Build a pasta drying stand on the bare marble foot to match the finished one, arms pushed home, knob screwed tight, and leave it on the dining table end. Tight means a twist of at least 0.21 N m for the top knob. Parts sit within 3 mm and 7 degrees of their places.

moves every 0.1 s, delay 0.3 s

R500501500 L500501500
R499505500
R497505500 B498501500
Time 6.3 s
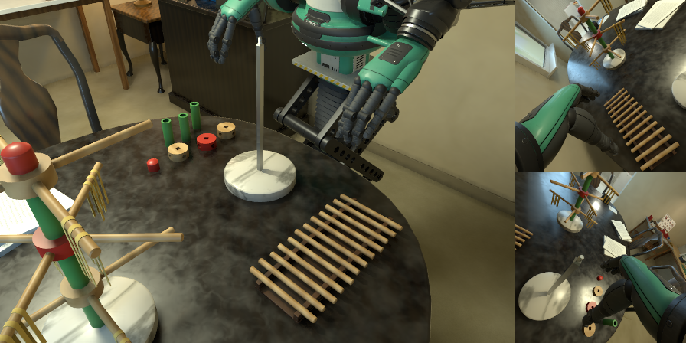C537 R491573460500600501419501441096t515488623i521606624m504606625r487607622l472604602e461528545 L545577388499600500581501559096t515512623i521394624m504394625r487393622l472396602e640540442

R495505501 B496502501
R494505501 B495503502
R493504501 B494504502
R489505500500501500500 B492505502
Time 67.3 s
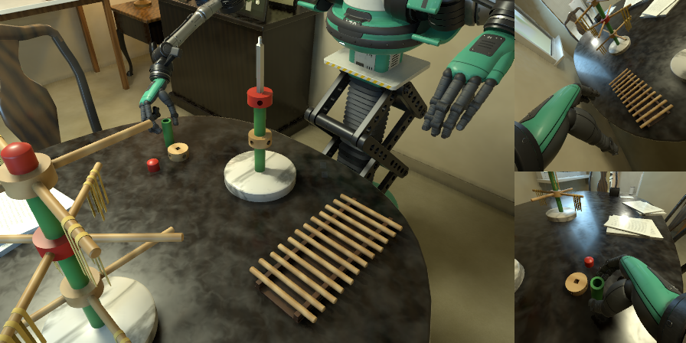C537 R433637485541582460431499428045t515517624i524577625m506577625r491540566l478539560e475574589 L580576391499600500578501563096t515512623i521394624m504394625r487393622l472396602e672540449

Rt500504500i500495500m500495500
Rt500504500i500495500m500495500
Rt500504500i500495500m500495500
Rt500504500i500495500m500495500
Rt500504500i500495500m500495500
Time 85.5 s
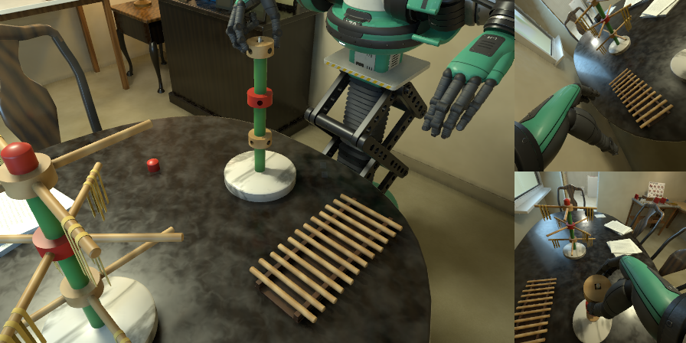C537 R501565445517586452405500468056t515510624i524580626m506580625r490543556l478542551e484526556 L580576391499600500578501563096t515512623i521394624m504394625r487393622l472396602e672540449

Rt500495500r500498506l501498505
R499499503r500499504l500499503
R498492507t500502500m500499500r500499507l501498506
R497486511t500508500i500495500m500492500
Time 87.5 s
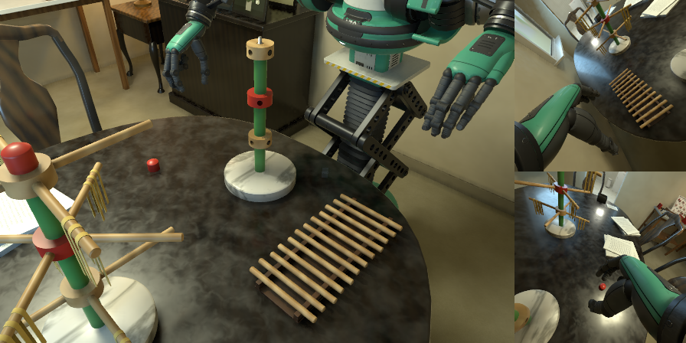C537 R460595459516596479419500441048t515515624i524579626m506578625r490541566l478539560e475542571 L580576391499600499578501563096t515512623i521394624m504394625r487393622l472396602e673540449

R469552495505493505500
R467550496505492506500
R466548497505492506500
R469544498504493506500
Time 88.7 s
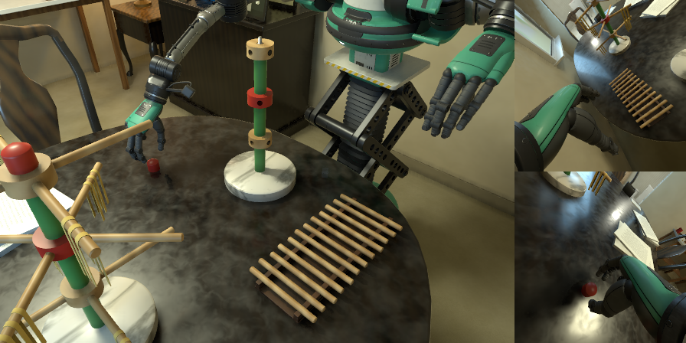C537 R428640455501600500438500421048t515515624i524579626m506578625r490541566l478539560e480569548 L580576391499600499578501563096t515512623i521394624m504394625r487393622l472396602e672540449

R500510500e501499498
R500516501
R500519500
R500519500
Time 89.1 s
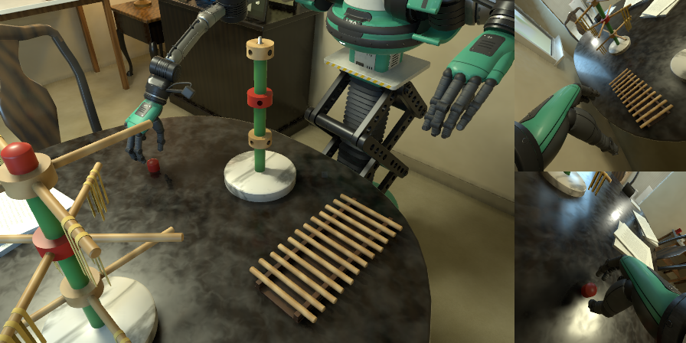C537 R428641455501600499438500422048t515515624i524579626m506578625r490541566l478539560e480569547 L580576391499600500578501563096t515512623i521394624m504394625r487393622l472396602e672540449

R500519501
R500517500
R501512500
R501507500
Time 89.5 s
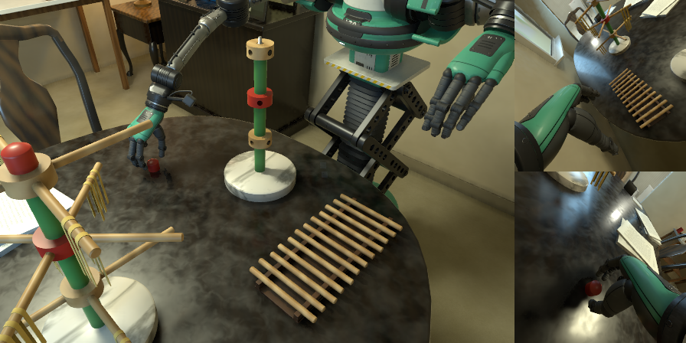C537 R428647455501600500438500422048t515515624i524579626m506578625r490541566l478539560e481572546 L580576391499600500578501563096t515512623i521394624m504394625r487393622l472396602e672540449

hold
Rt500503500i500496500m500497500
Rt500505500i500494500m500495500
Ri500494500
Rt500504500i500493500m500495500
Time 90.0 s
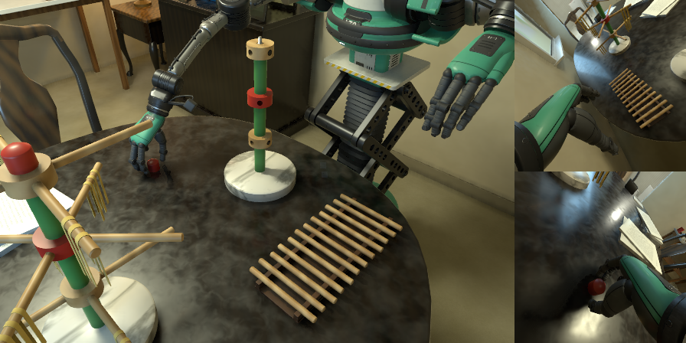C537 R428649455501600499438500422048t515515624i524579626m506578625r490541566l478539560e482574545 L580576391499600500578501563096t515512623i521394624m504394625r487393622l472396602e672540449

Rt500504500i500493500m500495500
Rt500504500i500493499m500495500
Rt500504500i500493499m500495500
Rt500505500i500494500m500495500
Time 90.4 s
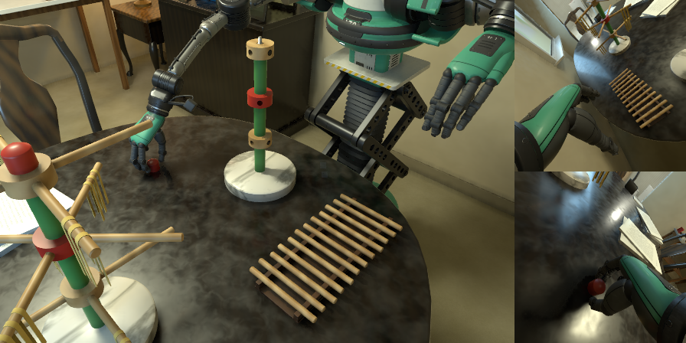C537 R428649455501600499438500422037t515520624i524572626m506573625r490541566l478539560e482574545 L580576391499600500578501563096t515512623i521394624m504394625r487393622l472396602e672540449

Rt500499500i499500500m500495500
Rt500499500i499501500m500495500
Rt500504499i499496499m501500500
Rt501511498i500493499m500499499r500500499l501500499
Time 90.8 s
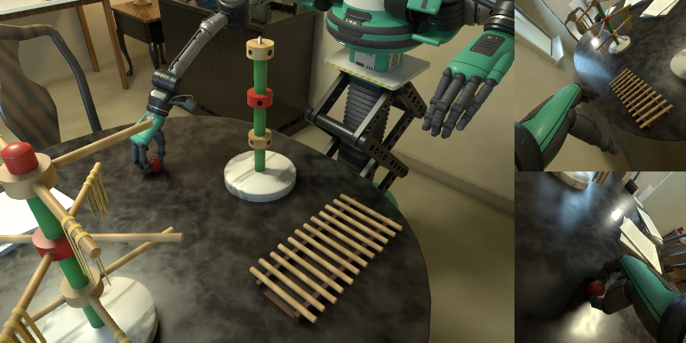C537 R428649455501600499438500422027t515523625i524565626m506566625r490541566l478539560e482574545 L580576391499600500578501563096t515512623i521394624m504394625r487393622l472396602e672540449

Rt501513498m500498499r500500497l501500497
Rt501511498m500497498
Ri499493498r500500497l501500497
R500503500m500496498r500500497l501500497
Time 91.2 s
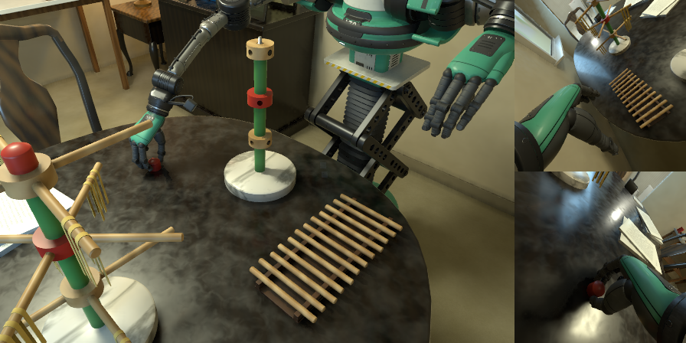C537 R428649455501600499438500422027t515522625i523565626m506564626r490541566l478539560e482574545 L580576391499600500578501563096t515512623i521394624m504394625r487393622l472396602e672540449

R500496500
R501487500499499500500t502511498r500500497l500500498
R508476498499494500500l500500498
R516468497500490500500r500501497l500500498
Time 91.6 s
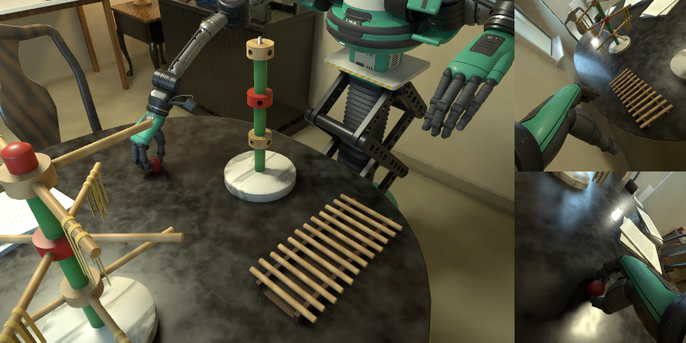C537 R428649455501600499438500422025t515524625i524564626m506564625r490541562l479539556e482574545 L580576391499600500578501563096t515512623i521394624m504394625r487393622l472396602e672540449

R523462495500487500500t502512497i498492498l500501498e490475515
R527460494500485500500t502513497e492475513
R528459494501484500500m500496499r499501499l500501499e495478512
R528458494501484499500r499501499l500501499e497480510
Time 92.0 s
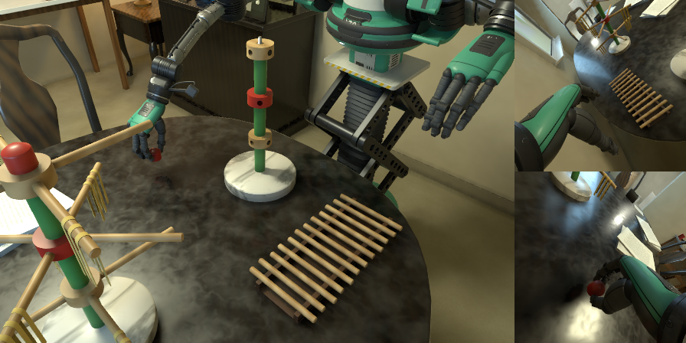C537 R431638455500600499444499417025t515524625i524564626m506564625r490541559l479539553e478567550 L580576391499600500578501563096t515512623i521394624m504394625r487393622l472396602e672540449

R527457494500484499500i499491497
R526457494500484499500
R525457495500484499500
R525456495500484499500
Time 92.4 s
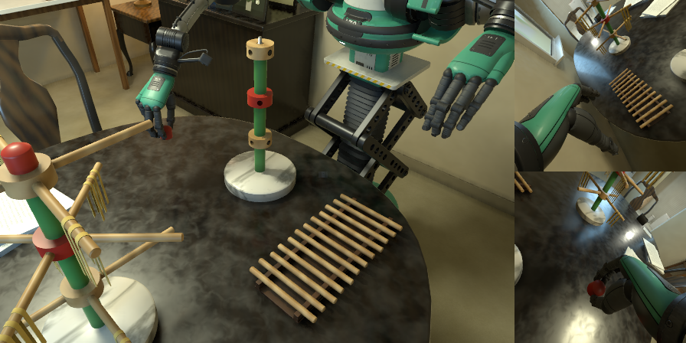C537 R442619452500600499463499407025t515524624i524564626m506564625r490542557l479540552e476558555 L581576391499600500578501563096t515512623i521394624m504394625r487393622l472396602e672540449

R524456495500484499500e503483496
R525456495501484500500
R525456495501484500500
R526457495500484499500
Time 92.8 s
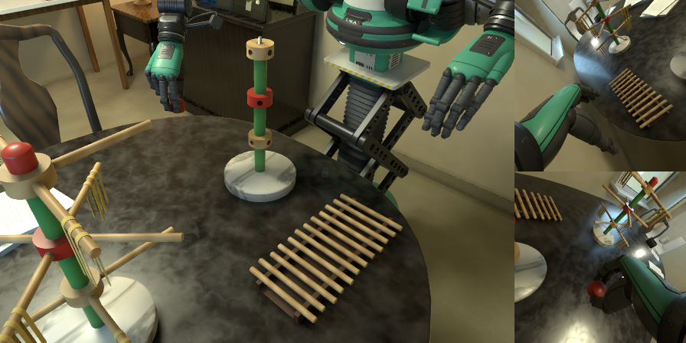C537 R453599450500600499485499401025t515524624i524564626m506564625r490542556l478541551e476552557 L580576391499600500578501563096t515512623i521394624m504394625r487393622l472396602e672540449

R527458496500484499500
R529460496500484500500e509481488
R532461496500484500500
R534463496500483500500
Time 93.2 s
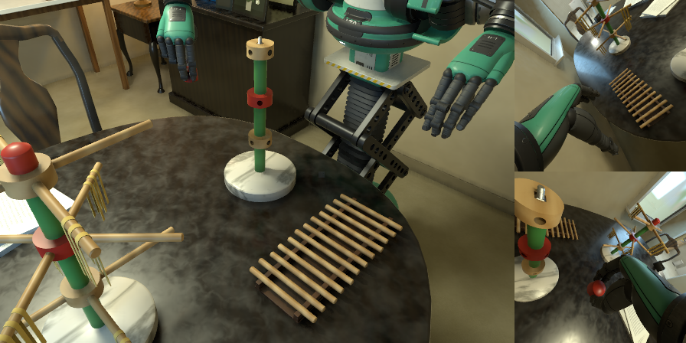C537 R464578448500600499509499400025t515524624i525564626m506564625r490542556l478541551e478545554 L581576391499600500578501563096t515512623i521394624m504394625r487393622l472396602e673540449

R538468496501483499500
R542474496501483499500
R542482496500485500500
R538491496500487500500
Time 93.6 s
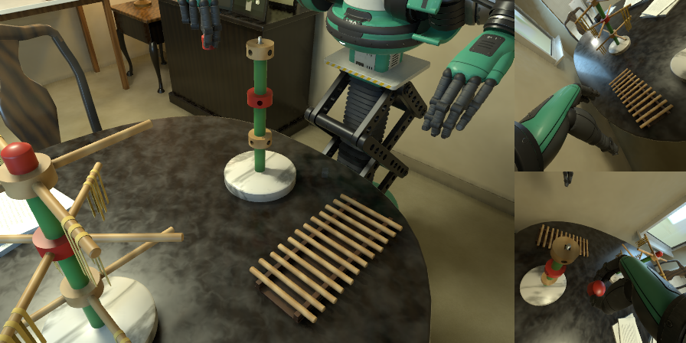C537 R477560447500600499532499405025t515524624i525564626m506564625r490542556l478541551e482537548 L580576391499600500578501563096t515512623i521394624m504394625r487393622l472396602e672540449

R531499498500490500500
R524506498500493500500e503498496
R516511499500495499500e501499499
R509513500500497499500e498504500
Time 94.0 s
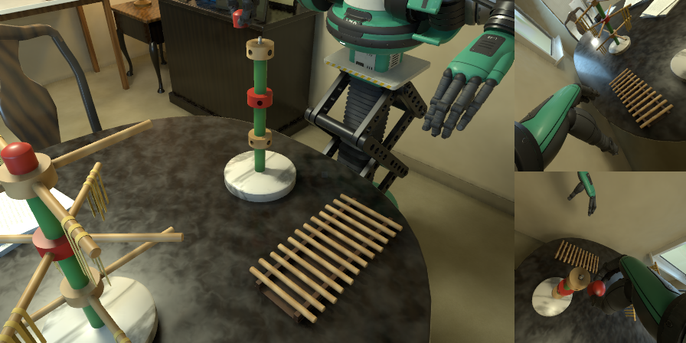C537 R494550445500600500553500415025t515524624i524564626m506564625r490542556l478541551e486534542 L581576391499600500578501563096t515512623i521394624m504394625r487393622l472396602e672540449

R503512500t503513497r500501499l500501500e498505500 Le501500500
hold
hold
hold
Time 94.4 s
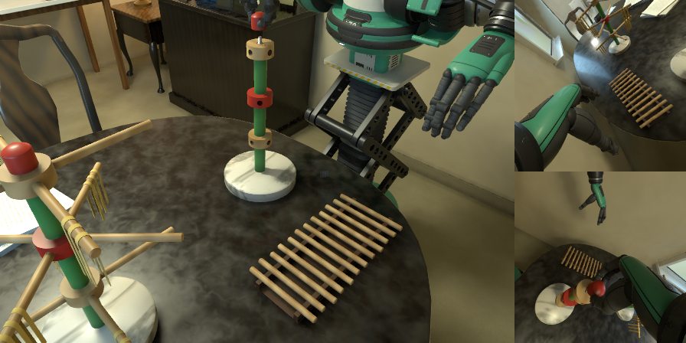C537 R502552445500600500559499419025t515524624i525564626m506564625r490542556l478541551e487535541 L581576391499600500578501563096t515512623i521394624m504394625r487393622l472396602e672540449

R500506499502500501500
R500507498504500502500
R501508497505500502500
R501509497505500502500
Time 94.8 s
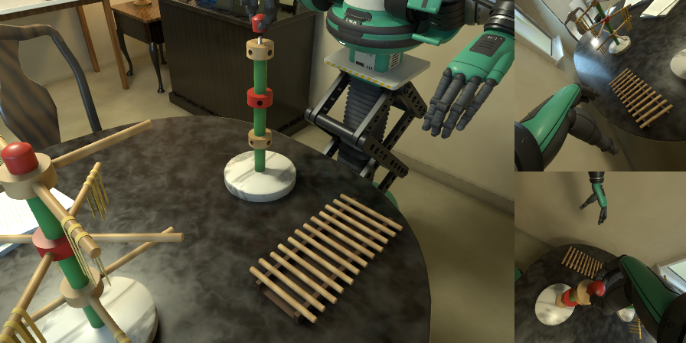C537 R502553445501600500560499420025t516524625i525564626m506564625r490543556l478542551e487534541 L580576391499600500578501563096t515512623i521394624m504394625r487393622l472396602e673540449

R501510498
R500510500502500501500
R499510501
R500509500
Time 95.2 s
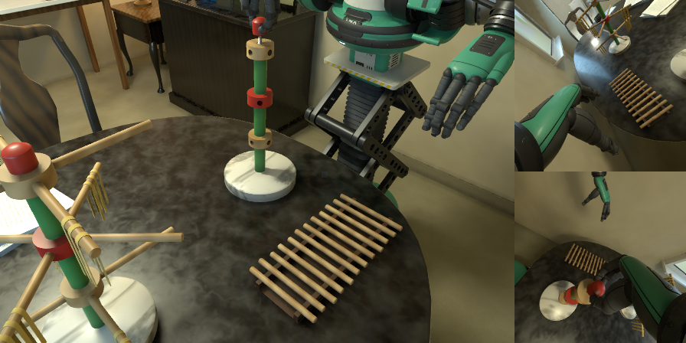C537 R502554444498600506560506420025t516524625i525564626m506564625r490543556l478542551e490534537 L581576391499600500578501563096t515512623i521394624m504394625r487393622l472396602e673540449

R500509500
R501509500
hold
hold
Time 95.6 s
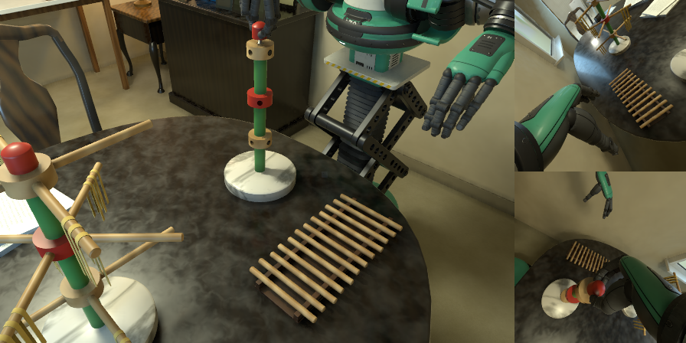C537 R502556444497600508559508420025t516524625i525564626m506564625r490543556l478542551e490534537 L580576391499600500578501563096t515512623i521394624m504394625r487393622l472396602e672540449

hold
R499505500500515500500t501520495i497488496m500494498
R498505500500532500500t502527492i497484495m499491497e491489522
R498504500499543500500t502528491e493481526
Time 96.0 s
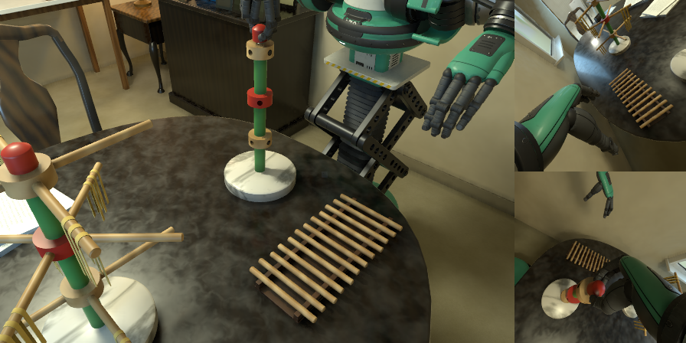C537 R502557444497600508559508420025t516524625i525564626m506564625r490543556l478542551e489535537 L580576391499600500578501563096t515512623i521394624m504394625r487393622l472396602e672540449

R498504500499548500500e500475521
R498505500500552500500m500491496e508471514
R498504500500555500500e516468506
R498504501499557500500e523468497
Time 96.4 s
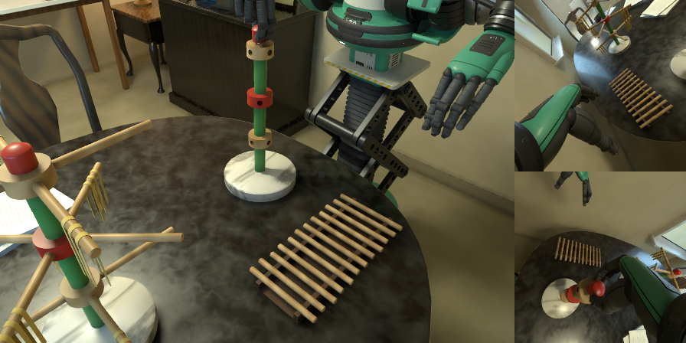C537 R502557444500600509525508404024t516525625i524563626m506563625r490543556l478542551e487530544 L580576391499600500578501563096t515512623i521394624m504394625r487393622l472396602e673540449

R498505501499557501500e529473487
R498505501500555501500e532480478
R498505501501552500500t501521494i498488496m500494498e532488473
R498504501501547500500t501508499i499496499m500498500
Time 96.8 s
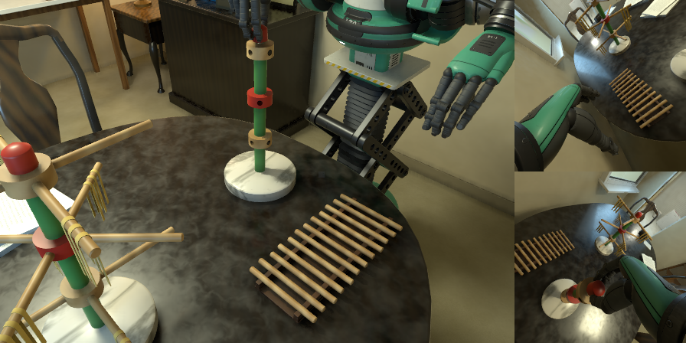C537 R501558444507600506450508414023t516525625i524563626m506563625r490543556l478542551e493518547 L581576391499600499578501563096t515512623i521394624m504394625r487393622l472396602e673540449

R499504501500537501500t501500500i500501500m500501500e519505475
R499504500500508501500t502500500i500502500m500502500e500507492
R500505499501479501500t502500499i500503500m500503500e485504511
R500505500501462501500t502500499i500504500m500503500e476504522
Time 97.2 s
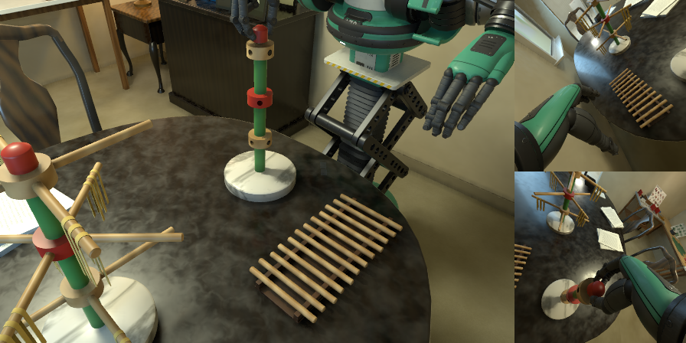C537 R501558445509600500405508471025t514523625i524562626m506562625r490543556l478542551e505512537 L581576391499600499578501563096t515512623i521394624m504394625r487393622l472396602e673540449

R501506500500454501500t500498499i500508500m500506500r500499501l500499501e472507526
R501506500500449501500m500506501r500499502l500500503e469515526
R502505499499445500500t499499500r500498506l500499504e469521523
R502506500499443500500t499502500m500502500r500499504
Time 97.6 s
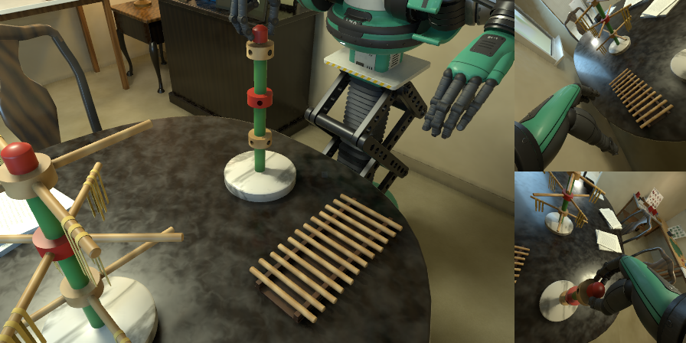C537 R501558444507600501410506457031t516520625i524566626m506566625r490543556l478542551e501514539 L581576391499600500578501563096t515512623i521394624m504394625r487393622l472396602e672540449

R502505500498442500500t499503500r500497504l501498505
R501506501498442500500r500498503l501498503
R500506501498444499500r500499503l501499503e490534488
R500506501498447499500e499527480
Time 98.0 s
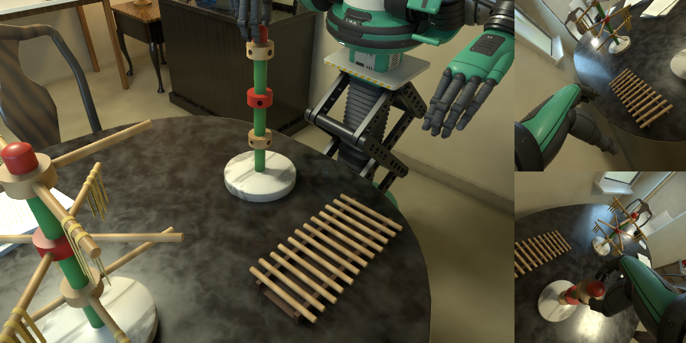C537 R501558444503600504466505406038t516519624i524572626m506571625r490541561l478541555e489522548 L580576391499600500578501563096t515512623i521394624m504394625r487393622l472396602e672540449

R501506500498450498500t500502500i499496500m500498500r500501502e508520472
R501506500498455498500t500504500i499494500m500496500r500501502l500500501
R501505501499462498500t500504500i500494499m500496500
R500506501499477499500t500504500i500499499m500496500
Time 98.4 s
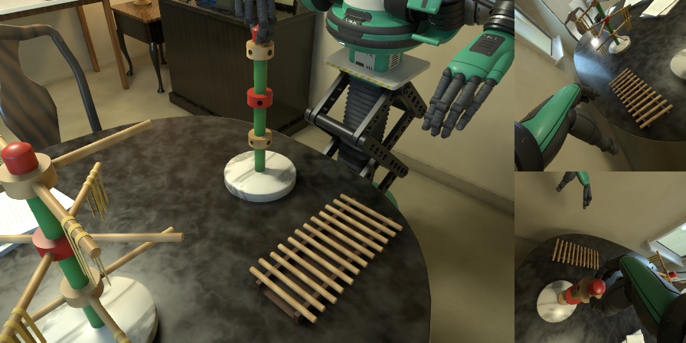C537 R501558445499600502544502410036t515521624i524572626m506572625r490539564l479539559e484535544 L580576391499600499578501563096t515512623i521394624m504394625r487393622l472396602e672540449

R500505500500494500500t500504500m500496500
R499505501500514500500t500499500m500496500
R499504501500530501500t500504499i500497500m500498499e481496530
R499505502500541501500t501515496i499492498m500495497r500500498l501500498e480489536
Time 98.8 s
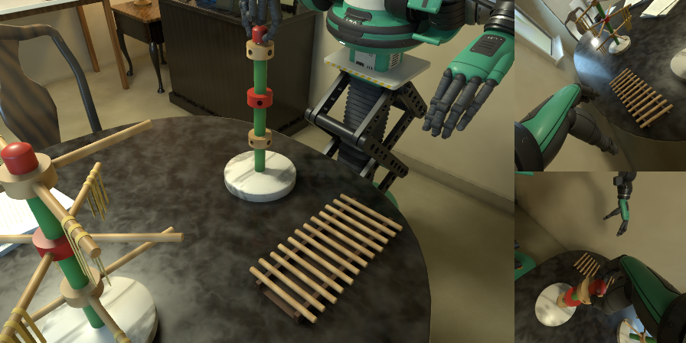C537 R502558444501600499583499444028t515525624i524568625m506567625r490540566l478539560e490540533 L581576391499600500578501563096t515512623i521394624m504394625r487393622l472396602e673540449

R500504501500547500500t502523493i499488497m500490496r500500497e486483536
R501504501499551500500t503522493i498488497m499490496r500500497l501500497e494474531
R502504501499554500500t504522493i498487497m499490497r500500497
R502504500499556500500r500500497l501500497
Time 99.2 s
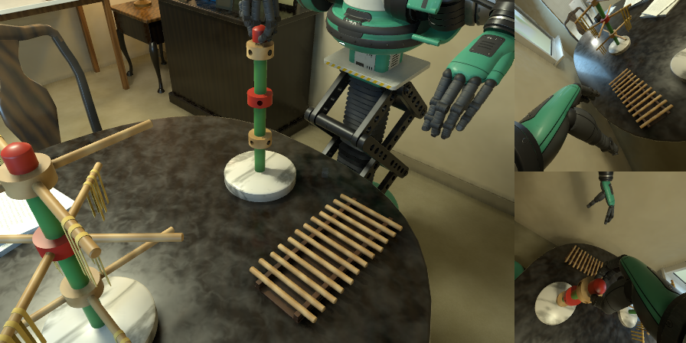C537 R501559445500600500558500419024t515528624i524568625m506565625r490540566l479539559e485538542 L580576391499600500578501563096t515512623i521394624m504394625r487393622l472396602e672540449

R502504500500558500500i498487496r500500497e522463498
R501504499500557501500t504523492r500500497l500500498e530464486
R501504499500556501500r500501497l500500498e535471476
R501504499500553501500e536480469
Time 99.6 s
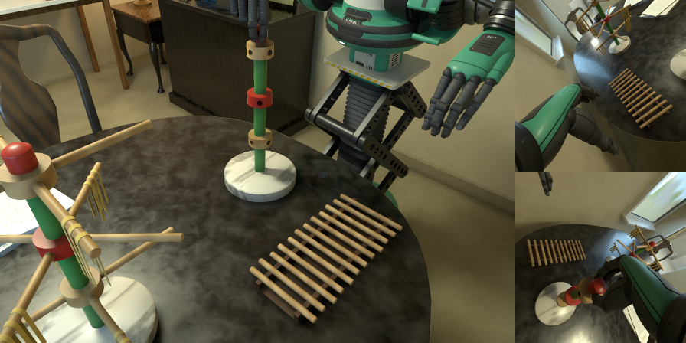C537 R501559445501600500485500401021t514529624i524566625m505563624r490540562l479539556e485526551 L580576391499600500578501563096t515512623i521394624m504394625r487393622l472396602e672540449

R501504498500550501500t504518495i499491498m500494498e536489466
R500504498501545501500t502506498i500497499m500498499r500500501
R500504498501535501500t501500500i500501500m500501500r500499501l500500501e522509468
R500504498501508501500t501499500i500502500e497515488
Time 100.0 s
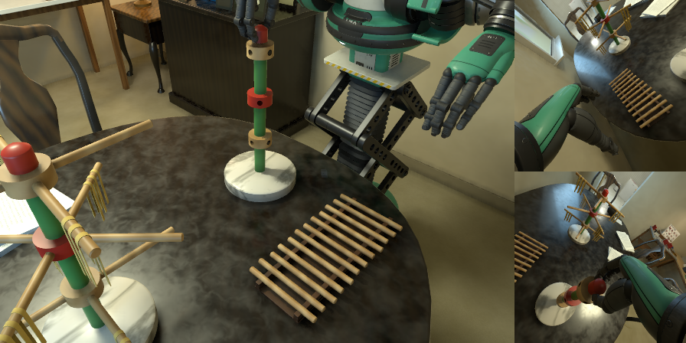C537 R502559445501600499419500442021t513528624i524566625m505563624r490540558l479539553e498514543 L581576391499600499578501563096t515512623i521394624m504394625r487393622l472396602e672540449

R499504499500479500500t502499500i500503500m500502500e476512512
R499505501500461499500t501499500i500503500m500501500e468508527
R499505502500454500500t501498500i500504500m500505500r500500501l500500501e468509530
R500504501500449500500t501498500i500502500m501507500r500500502l500500502e468514531
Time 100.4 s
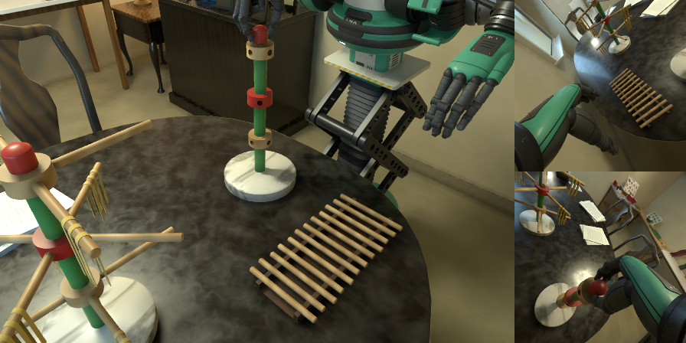C537 R502559445499600500402499482026t512525624i524567625m505565625r491540559l479539554e505516533 L581576391499600500578501563096t515512623i521394624m504394625r487393622l472396602e672540449

R500505500501445499500t501498500i500502500m501505500
R500505500500443499500t501499500r500501504l501500502
R499506500500442499500
R499505500500443499500r499501503l500500502
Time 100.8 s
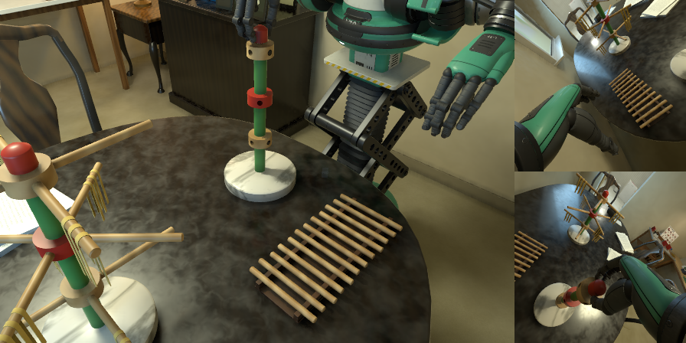C537 R502559445500600500431500427033t514522624i524571625m505570625r491539560l478539555e492520545 L581576391499600499578501563096t515512623i521394624m504394625r487393622l472396602e673540449

R499505500500444499500r499500502l500500502e495528486
R500505500499447499500r500500502
R501505499499450499500t500503500i500498500m500498500l500500502e511514472
R501505499500455499500t500505500i500496500m500496500r500500501e519505467
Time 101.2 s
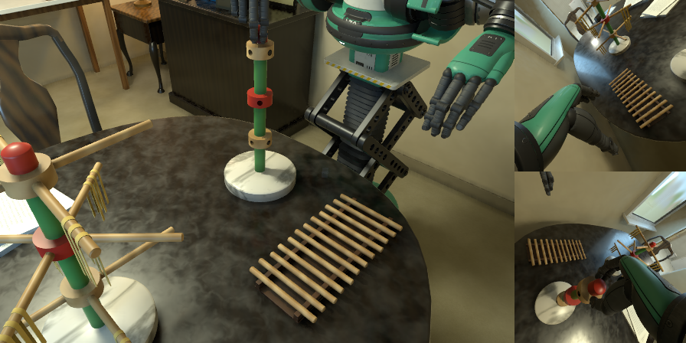C537 R501559445500600500507500400035t515522624i524572625m506572625r490540564l479539557e483534549 L580576391499600500578501563096t515512623i521394624m504394625r487393622l472396602e673540449

R501504500500462499500m500496500
R501504501500477499500t500504500i500496500m500496500
Rt500504500i500501500m500496500
Rt500499500m500496500
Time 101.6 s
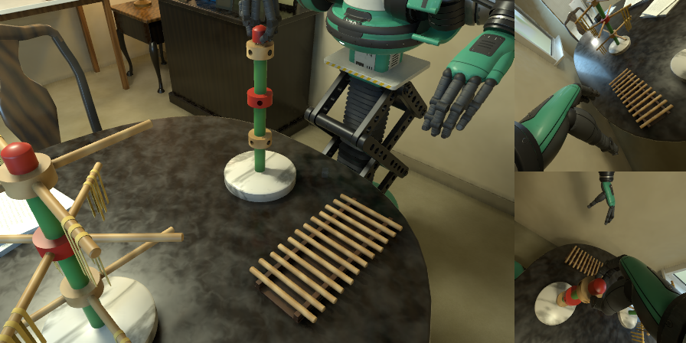C537 R501558445501600499571499430031t515524624i524570625m506570625r490540566l478539560e487540538 L580576391499600499578501563096t515512623i521394624m504394625r487393622l472396602e673540449

Rt501504499i499498499m500499499
R500505500t501513497i499492499m500494498r500500497l501500498
Rt501514497i499492499
R500505500500503501500t501517495i499492498m500492497r500500497l501501497
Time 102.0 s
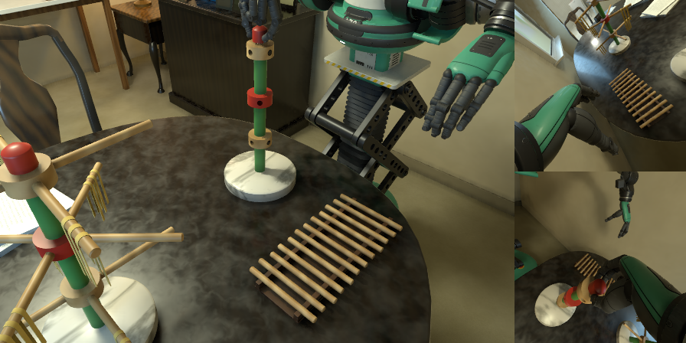C537 R502558445502600499584498445027t515526624i524570625m506567626r490540566l478539560e491540533 L580576391499600500578501563096t515512623i521394624m504394625r487393622l472396602e673540449

R500504500500515501500i499492498r500500497l501501497
R500504500500529500500t502518495i499491498m499491497r500500497
R500504501500540500500i499491498m499491497r500500497l500500498e480492535
R500504501500546500500t502519494i498490498r500500497l500500498e485485534
